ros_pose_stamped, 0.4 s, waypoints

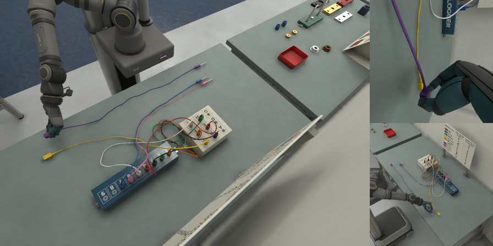R 287 -478 52, -1 -69 -72, 100 -1 -1, 5, tips 13 27 104, 13 52 105, 6 38 52. Base. Camera 804 -329 747, -33 36 -87, 62 78 10
pose: {position: {x: 0.2871, y: -0.4781, z: 0.0520}, orientation: {x: 0.658, y: 0.654, z: -0.266, w: 0.260}}
gripper: {position: 0.0054}
thumb: {thumb_x: 0.0133, thumb_y: 0.0271, thumb_z: 0.1043}
index: {index_x: 0.0132, index_y: 0.0521, index_z: 0.1049}
middle: {middle_x: 0.0055, middle_y: 0.0381, middle_z: 0.0524}
base: {forward: 0.0000, left: 0.0000, turn_left: 0.000}

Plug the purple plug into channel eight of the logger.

pose: {position: {x: 0.3145, y: -0.4786, z: 0.0708}, orientation: {x: 0.708, y: 0.649, z: -0.202, w: 0.189}}
gripper: {position: 0.0000}
thumb: {thumb_x: 0.0141, thumb_y: 0.0354, thumb_z: 0.1021}
index: {index_x: 0.0142, index_y: 0.0435, index_z: 0.1023}
middle: {middle_x: 0.0055, middle_y: 0.0374, middle_z: 0.0532}
base: {forward: 0.0000, left: -0.0002, turn_left: 0.000}
